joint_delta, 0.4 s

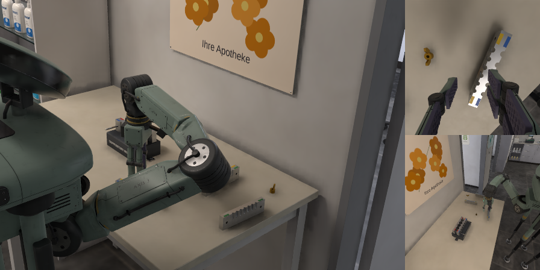R joints 47 115 -64 123 -56 96 139, 541 136 93, 1 0 -100, -83 -56 -1, 46. Torso joints 556. Base. Camera -220 -927 837, 62 65 -44, 74 -67 4

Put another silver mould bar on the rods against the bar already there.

R592523517548537469656500 B500500500
